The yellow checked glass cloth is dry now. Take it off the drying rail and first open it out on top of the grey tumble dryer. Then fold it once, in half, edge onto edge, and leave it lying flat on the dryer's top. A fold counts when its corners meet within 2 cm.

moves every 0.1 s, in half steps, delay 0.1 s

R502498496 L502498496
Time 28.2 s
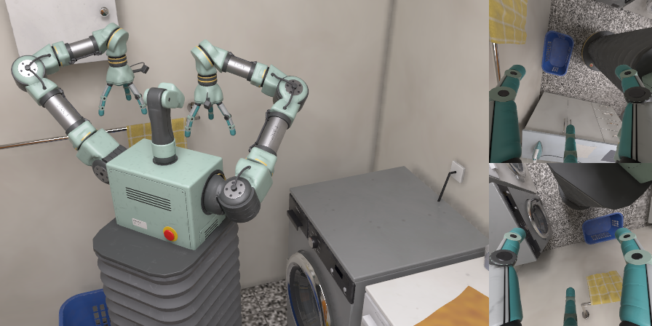C530 R470682620500600500411500546142t500418647i571541647m429541647e532649601 L395677650500600500589500454142t500582647i571459647m429459647e338632612

R502500496 L502500496
R502506496e500508500 L502504496e502508504
R500514496e500518500 L500514496e502516502
R500524496e498528500 L500524496e502526502
R500534496e498536500 L500532496e502536502
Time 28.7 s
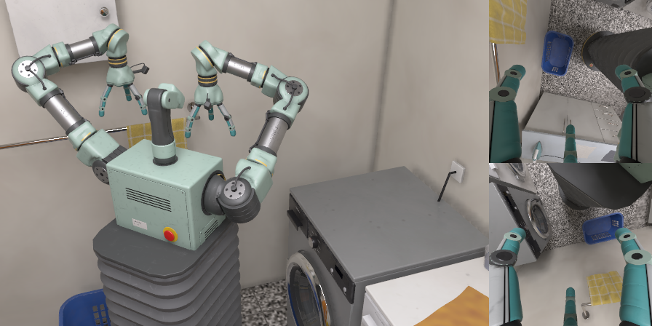C530 R470684620500600500411500546142t500418647i571541647m429541647e533650601 L395678650500600500589500454142t500582647i571459647m429459647e338633612

R500542496e500546500 L502540496e504544504
R502552496e500554500 L502550496e502552504
R502558496e502560502 L502558496e500558506
R502560496e502562504 L500560496e500558506
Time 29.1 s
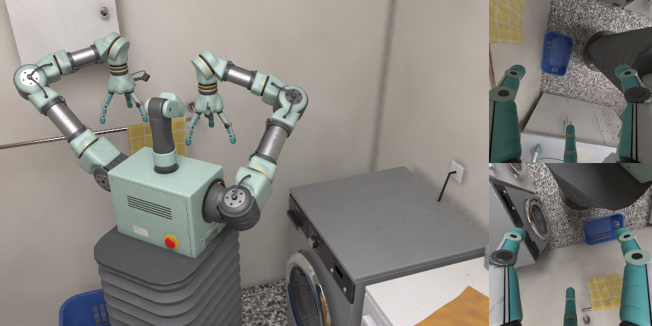C530 R470690620500600500411500546142t500418647i571541647m429541647e532658601 L395684650500600500589500454142t500582647i571459647m429459647e338641612

R500558496e500560504 L500558496e500556506
R500552496e500556502 L500552496e502554504
R500550496e500552500 L502548496e502552504
R502548496e500552500 L502548496e502552504
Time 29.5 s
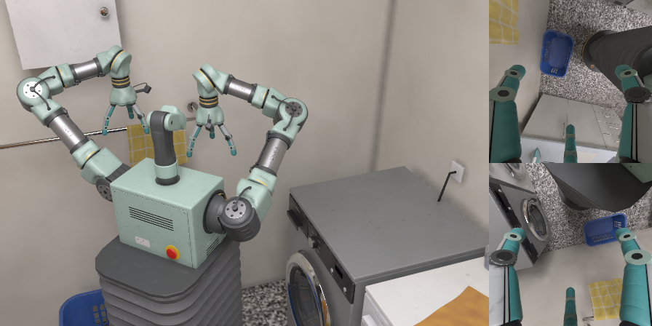C530 R470702619500600500411500546142t500418647i571541647m429541647e533668602 L395696650500600499589500454142t500582647i571459647m429459647e337651612

R502548496e500550500 L502546496e504550502
R502548498e500552500 L502548496e502550502
R500548498e500550500 L500548498e504550502
R500550498e500552500 L500550498e502552504
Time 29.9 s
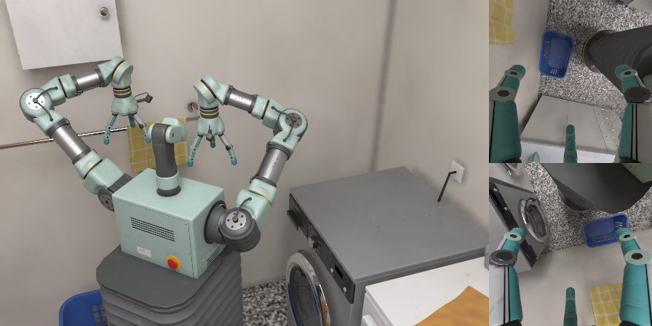C530 R470711619500600500411500546142t500418647i571541647m429541647e533677601 L395705649500600500589500454142t500582647i571459647m429459647e337660612

R500550496e500552500 L500548496e502552502
R502552496e500554502 L502550496e502552504
R502550496e500554502 L502548496e502550504
R502548496e500552502 L502548496e502550504
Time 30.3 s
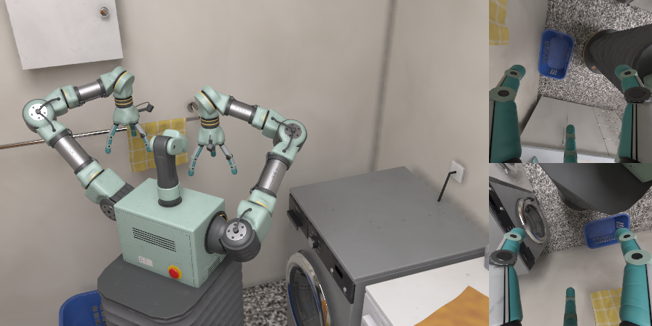C530 R470718620500600500411500546142t500418647i571541647m429541647e533686601 L395712650500600500589500454142t500582647i571459647m429459647e337669612

R500546496e500550500 L500546496e502550502
R500546496e498550500 L500546496e502550502
R500548496e500552500 L500548498e502552502
R502548496e500552500 L502548498e504552502
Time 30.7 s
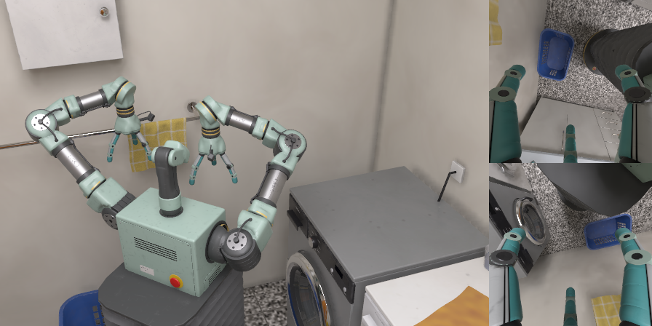C530 R470728619500600500411500546142t500418647i571541647m429541647e533694602 L395722649500600500589500454142t500582647i571459647m429459647e337677612

R502554498e500556500 L502554498e502554504
R502552498e500554500 L502550496e502552502
R500552498e500554500 L500550496e500552504
R500548496e500552500 L500548496e500552504
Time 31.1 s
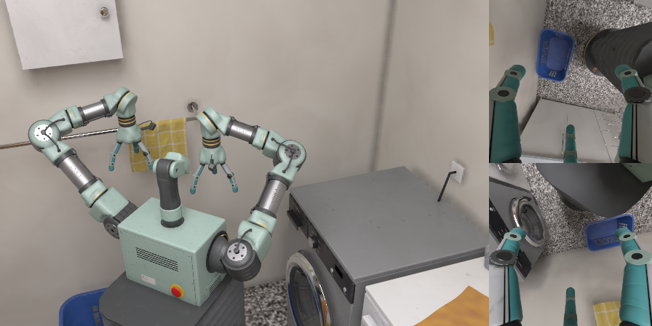C530 R470736620500600500411500546142t500418647i571541647m429541647e533704601 L395730650500600500589500454142t500582647i571459647m429459647e337686612

R500548496e500552500 L500548496e502552504
R500550496e500554500 L502550496e502552504
R502550496e500552500 L502548496e502552502
R502552496e500554500 L502550498e502552504
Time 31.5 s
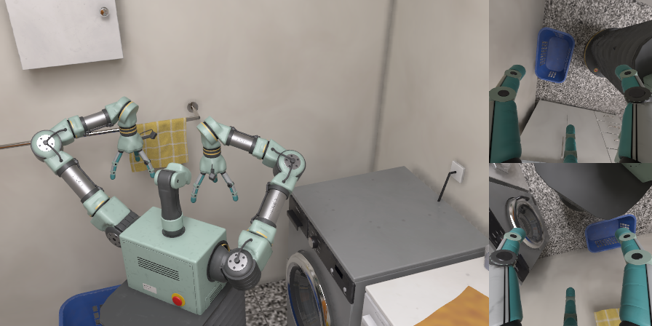C530 R470745619500600500411500546142t500418647i571541647m429541647e533713601 L395739649500600500589500454142t500582647i571459647m429459647e337695612

R502550496e500552500 L500548498e502552502
R500550498e500554500 L500550498e502552502
R500550498e500554500 L500550496e502552502
R500548498e498552500 L502548496e502552502
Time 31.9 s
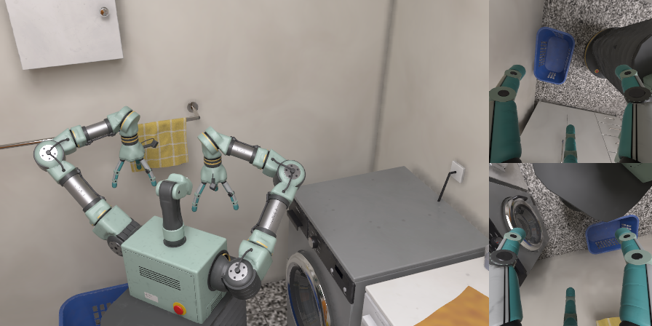C530 R470754619500600500411500546142t500418647i571541647m429541647e533722601 L395748650500600500589500454142t500582647i571459647m429459647e337704612

R500542496e498548498 L502542496e504548500
R502532496e498538496 L502532498e506540500
R502522496e498528496 L500522496e504530500
R502512496 L500512496e502518502
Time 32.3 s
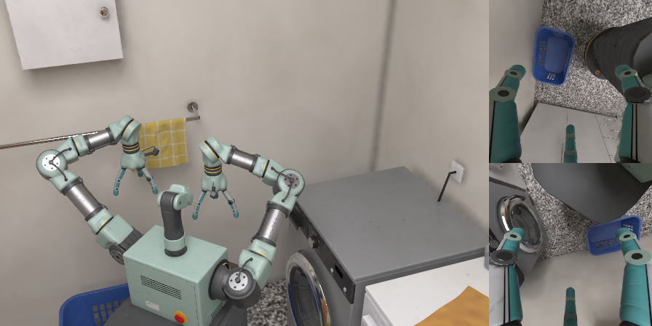C530 R470763619500600500411500546142t500418647i571541647m429541647e532730601 L395757649500600500589500454142t500582647i571459647m429459647e338713612

R500506498
hold
hold
Re502492494
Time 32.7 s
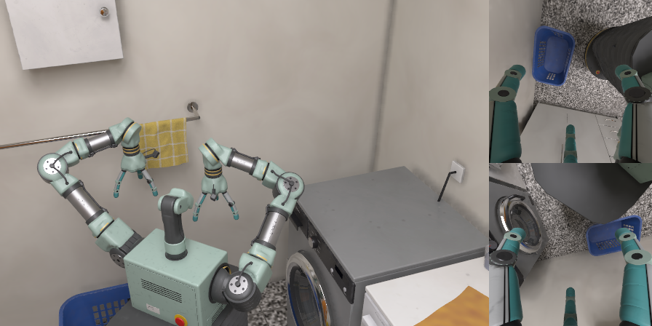C530 R470765619500600500411500546142t500418647i571541647m429541647e532731601 L395759649500600500589500454142t500582647i571459647m429459647e338715612

Re506470478
Re506448460
Re504436450
Re498432444
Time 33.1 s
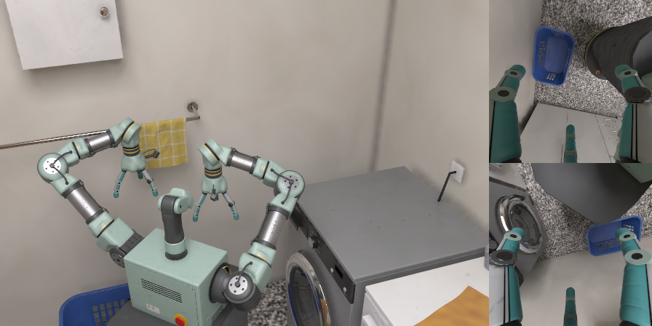C530 R470765620500600500411500546142t500418647i571541647m429541647e533727598 L395759649500600500589500454142t500582647i571459647m429459647e338715612

Re492430442
Re484430438
Re478430438
Re470432436
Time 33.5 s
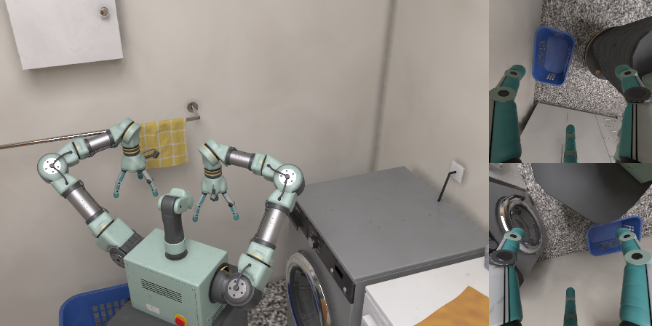C530 R470765619500600499411501546142t500418647i571541647m429541647e532715588 L395759649500600500589500454142t500582647i571459647m429459647e338715612

Re462432436
Re454436436
Re444440438
Re438444438
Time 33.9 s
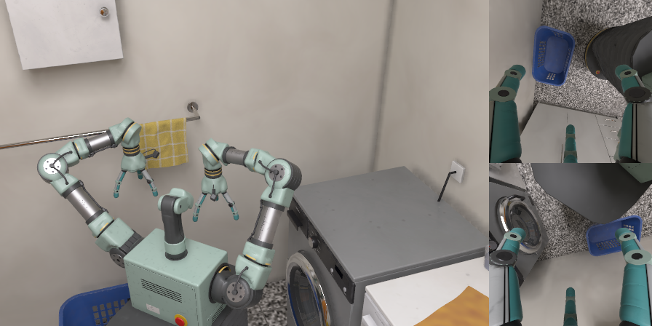C530 R470765619500600499411500546142t500418647i571541647m429541647e525703576 L395759649500600500589500454142t500582647i571459647m429459647e338715612

R502500500502496502500t500504500i497498500m503498500e438454446 L502502500500502498500t500496500i496502500m504502500
R500506514504480508500t500512500i490494500m510494500e472480478 L512516512500510484500t500488500i489506500m511506500
R500516530508460514500t500512500i490494500m510494500e514510514 L524532526498518470500t500488500i490506500m510506500
R500522544510446520500t500509499i491495499m509495499e546534540 L536544536498524458500t500490500i491506500m509506500
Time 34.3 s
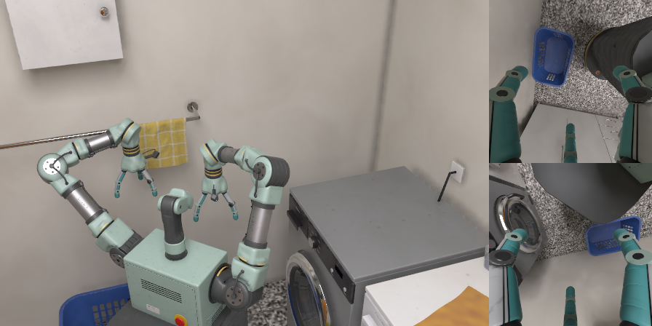C530 R470765620500600500411500545142t500421647i568539647m432539647e516695567 L395759650501600500589499453141t500579647i568461647m432461647e337716613

R500526548512440522500t500506500i491495500m509495500 L540546538498524454500t500494500i491506500m509506500
R498524548516438522500t500505500i490494500m510495500 L542542534500522450500t500495500i490505500m510505500
R494524544518440522500t500505500i490494500m510494500 L540536528500520448500t500495500i490505500m510505500
R492522542520440522500t500507500i490494500m510494500 L540534528502518448500t500494500i490505500m510505500
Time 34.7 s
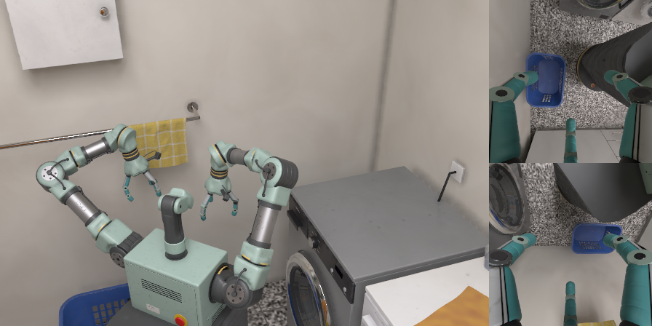C530 R469769627488599503402487516113t500434647i555532647m445532647e524701574 L402767656524597496579479442112t500566647i555469647m445469647e330731622

R490524544522442522500t500508500i490494500m510494500 L542530528502514446500t500492500i490506500m510506500
R490522544526442522500t500508500i490494500m510494500 L542528528502512446500t500492500i490506500m510506500
R488524544528444522500t500508500i490494500m510494500 L540522528502508446500t500491500i490506500m510506500
R486522542530444522500t500508500i489494500m510494500 L536518526504504446500t500492500i490506500m510506500
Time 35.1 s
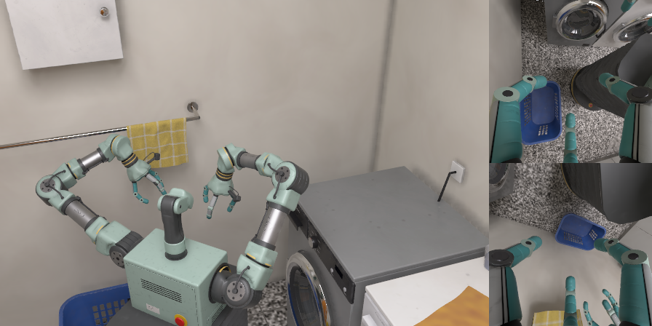C530 R467774637471595509407474474085t500444647i541524647m459524647e533711581 L411773662555583492560454434085t500556647i541476647m459476647e325748627

R484520542532446520500t500509500i490495500m510494500 L534512526506500446500t500492500i490506500m510506500
R482520542534448520500t500511500i495497500m505497500 L530508528506496446500t500489500i495503500m505503500
R482518544538450520500t500512500i496498500m504498500 L526504530506494446500t500488500i496502500m504502500
R480518544540450520500t500512500i498499500 L522502530506490446500t500488500
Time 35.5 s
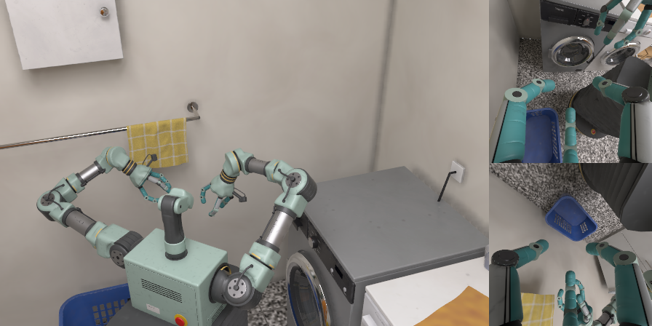C530 R464777644458590513422471444063t500453647i531518647m469518647e541721588 L417775666576564492544441432063t500547647i531482647m469482647e321766629

R482516544542452520500t500505498i490494497m510494497 L518500530506488446500t500494498i490506497m510506497
R480514544544456520500t500503500i499500500m501500500 L512498532506484448500t500497500i499501500m501501500
R480514544548458520500t500502500i502501500 L506496532504482448500t500498500
R480514544550460518500 L500494534504480450500e508606480
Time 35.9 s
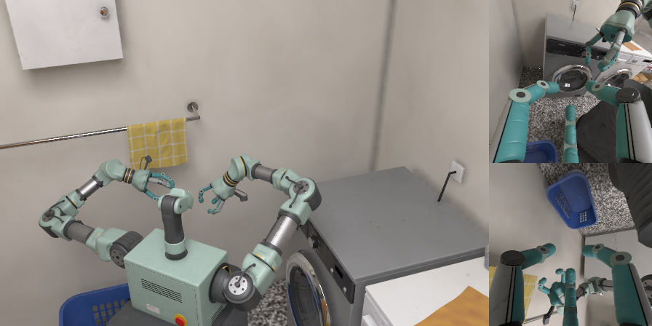C530 R460781653441579519449482416045t500465646i524514646m475514646e546734593 L421775673594534500525431432044t500534646i525486646m475486646e320784627

R480512544552462516500t500501500m498501500 L496494534504476450500t500499500e514606478
R480510546554466516500 L488494536504474452500i501499500m499499500
R480508548556470516500 L482496536504470454500
R480508548560474516500 L474496536502468456500
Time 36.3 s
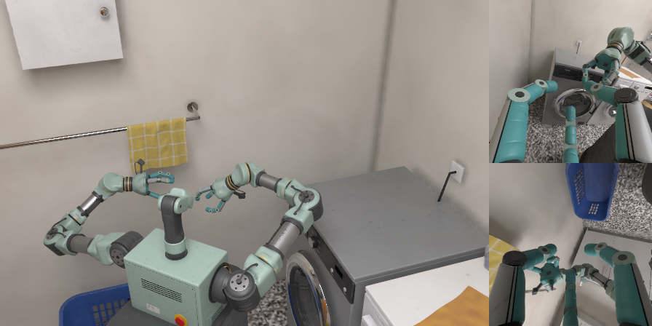C530 R457783660430567525469502405050t500467646i529517646m472517647e549748598 L421774679599508512514427433048t500533647i528484647m472484647e322802624

R480506548562476514500 L470496534502466458500
R480506548562480512500 L464498534500464458500
R482504548564484512500 L460500532500464460500
R482502550564488510500 L456504532498462460500
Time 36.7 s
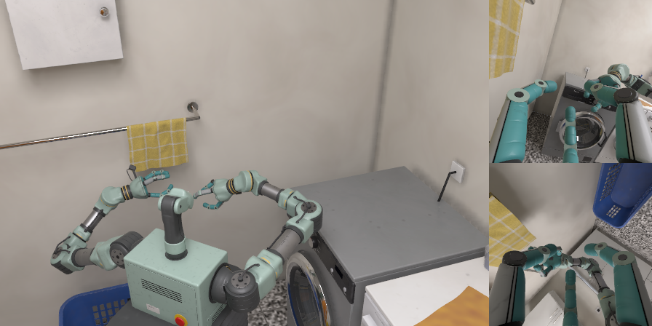C530 R452784671420549534484538409050t500467646i529517646m472517646e550762602 L416773687592479532506425434049t500533647i528483647m472483647e327820617

R484502550566492510500 L454506530498460462500
R484500550566496508500 L450510528496458464500
R484502552566502506500 L448512526496458466500
R484500552566506504500 L444516524494458466500
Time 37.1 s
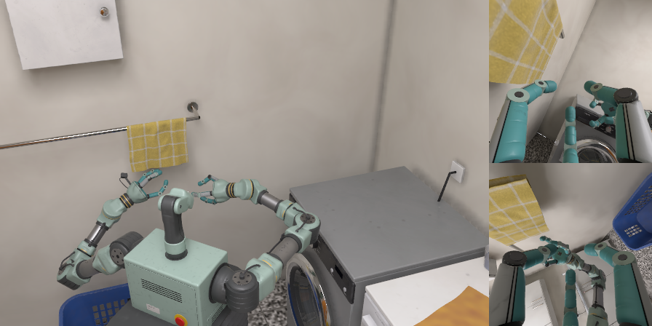C530 R449784680415529544486569429050t500467646i529517646m472517646e548777604 L407774694575461553504422437050t500533647i528483647m472483647e332832610

R482500552566510502500 L444518520492456468500
R484502552566516502500 L442522516490456468500
R480500550562520500500e460546516 L444524512488456472500e470472478
R480500546554522500500e468484522 L450526510488460474500e486486488
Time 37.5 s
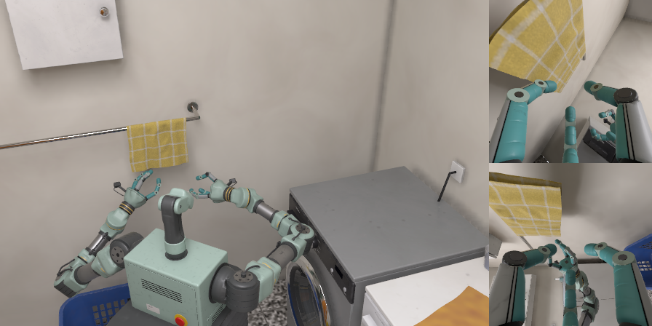C530 R446784690417508555483591461050t500467646i529517646m472517646e543790607 L397777698551452571504419442050t500533647i528483647m472483647e330832603

R478498540546522500500e468440526 L458522508488464480500e496494496
R482496536540522500500e464442528 L464520506488468482500
R476498542542530500500e442480532 L466522504484466480500
R468498552544540502500 L466526504480462478500
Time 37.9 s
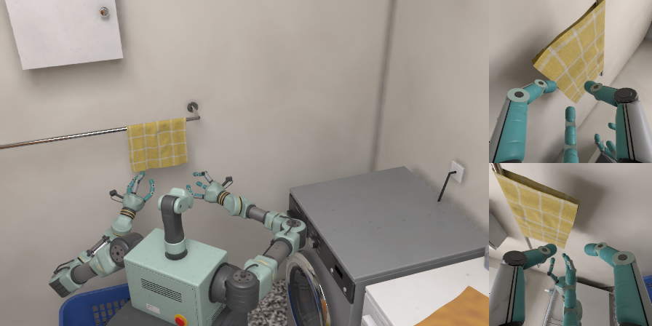C530 R443784698425490565480598492050t500467646i529517646m472517646e537785611 L388781701527452583504414449050t500533647i528483647m472483647e328831601

R456502558540550502500 L472526504476460476500
R452506556534554500500 L478524504474460478500
R464504538522542500500 L488516502480472484500
hold
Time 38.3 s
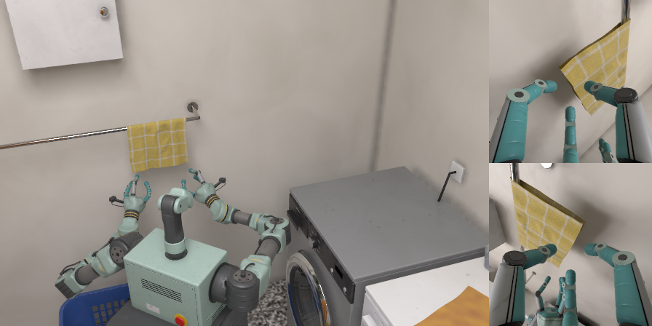C530 R437784708443473578482596520050t500467646i529517646m471517646e522788616 L382787702502461592502408461050t500533647i528483647m472483647e333835604

R498498502504510500500 L500500496496494498500
hold
L500496496
hold
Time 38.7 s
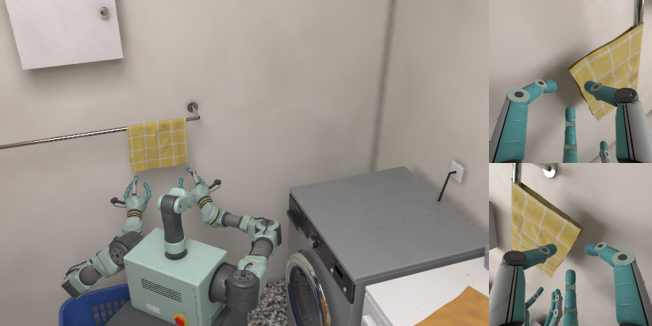C530 R435785711451469582485595527050t500467646i529517646m471517646e517791618 L382788702494466594502406466050t500533647i528483647m472483647e336837607

hold
hold
R500494496
R502492494 L502494496
hold
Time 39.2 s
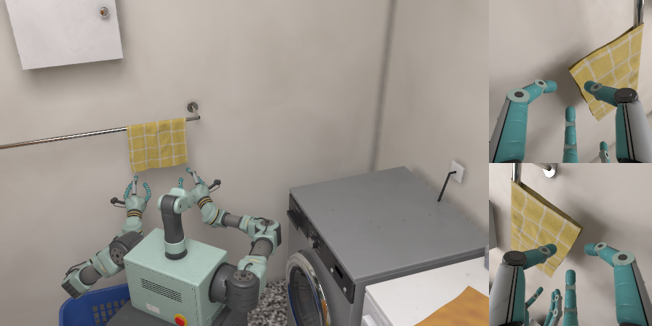C530 R434785711451469582485595526050t500467646i529517646m471517646e516791618 L381788702494466594502406466050t500533647i528483647m472483647e336837607

hold
L500494496
hold
hold
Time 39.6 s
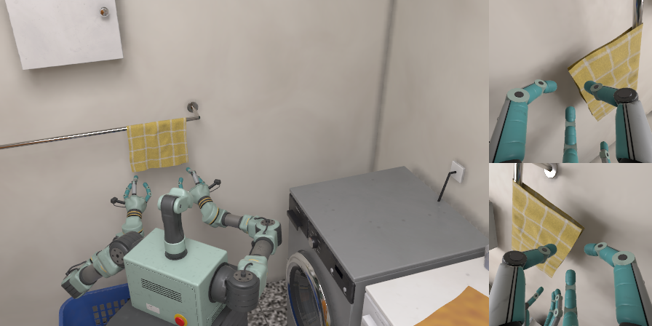C530 R435784711451469582485595527050t500467646i529517646m471517646e517791618 L382788702494466594502406466050t500533647i528483647m472483647e336837607

L502488518500494500500
L504480538502488500500
L506474554502482502500
L506472554500482502500
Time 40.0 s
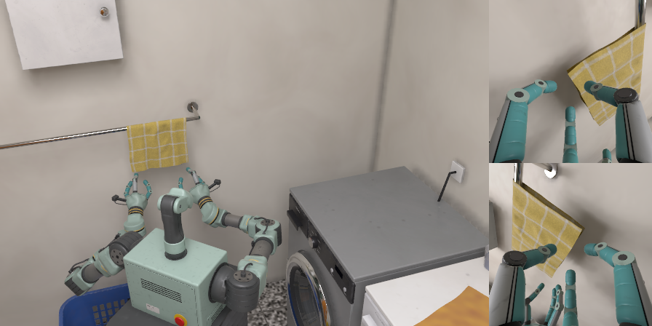C530 R435784711451469582485595527050t500467646i529517646m471517646e517791618 L382786706490466593503406466050t500533647i528483647m472483647e338838611

L504468544500486502500
L504464532500490500500
L502462518
L502458504
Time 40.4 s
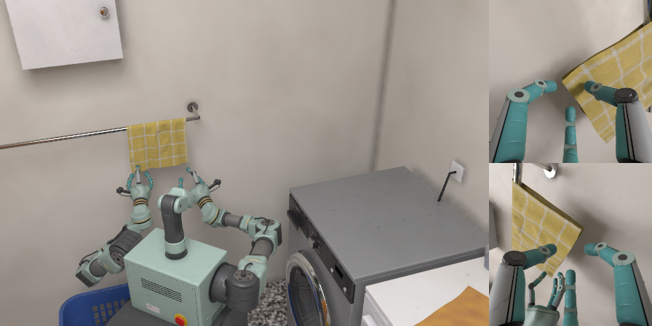C530 R435784711451469582485595526050t500467646i529517646m471517646e517791618 L382781714482466592507406466050t500533647i528483647m472483647e345837622

L502460494
L504462486
L504474486
hold
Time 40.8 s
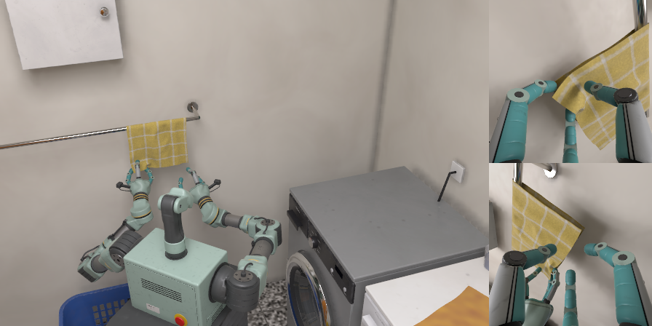C530 R435784711451469582485595527050t500467646i529517646m471517646e517791618 L382775713482466592507406466050t500533647i528483647m472483647e346835626

hold
hold
hold
hold
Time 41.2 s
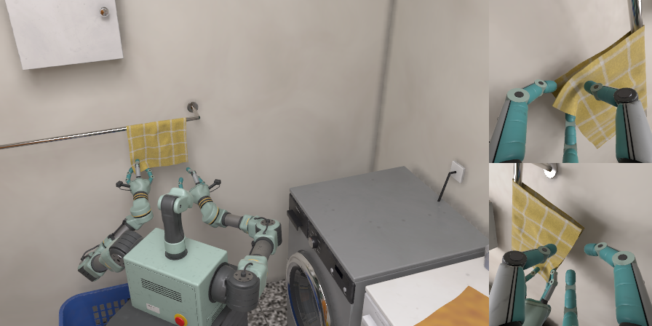C530 R435784711451469582485595526050t500467646i529517646m471517646e517791618 L382774713482466592507406466050t500533647i528483647m472483647e346835627

hold
hold
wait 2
Lt500495500i495503500m505503500
hold
